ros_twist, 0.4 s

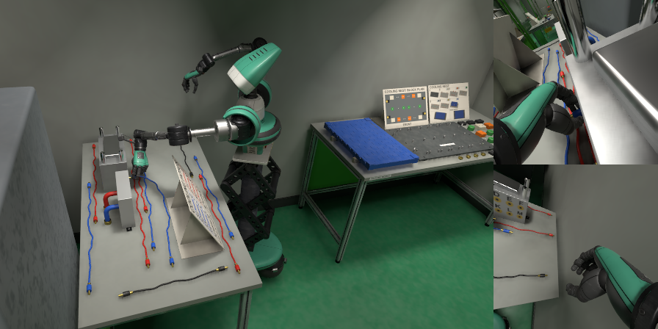R 414 -201 1204, 0 0 -100, 100 0 0, 28, tips 15 25 124, 21 68 125, 4 68 126, -12 69 122, -28 71 109. L 553 321 911, 21 19 -96, 55 -83 -4, 13, tips 15 -32 124, 24 -60 125, 6 -61 125, -10 -43 56, -22 -42 51. Base. Camera -251 1761 2093, 12 -82 -56, -98 -20 8

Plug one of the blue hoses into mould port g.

right_twist: {linear: {x: 0.000, y: 0.000, z: 0.000}, angular: {x: 0.00, y: 0.00, z: 0.00}}
right_gripper: {position: 0.028}
right_thumb: {thumb_x: 0.000, thumb_y: 0.000, thumb_z: 0.000}
right_index: {index_x: 0.000, index_y: 0.000, index_z: 0.000}
right_middle: {middle_x: 0.000, middle_y: 0.000, middle_z: 0.000}
right_ring: {ring_x: 0.000, ring_y: 0.000, ring_z: 0.000}
right_little: {little_x: 0.000, little_y: 0.000, little_z: 0.000}
left_twist: {linear: {x: 0.014, y: 0.008, z: -0.001}, angular: {x: 0.00, y: 0.01, z: 0.14}}
left_gripper: {position: 0.000}
left_thumb: {thumb_x: 0.001, thumb_y: -0.013, thumb_z: -0.005}
left_index: {index_x: 0.000, index_y: 0.006, index_z: -0.002}
left_middle: {middle_x: 0.000, middle_y: 0.006, middle_z: -0.003}
left_ring: {ring_x: 0.000, ring_y: 0.000, ring_z: 0.000}
left_little: {little_x: 0.000, little_y: 0.000, little_z: 0.000}
cmd_vel: {linear: {x: 0.000, y: 0.000}, angular: {z: 0.000}}
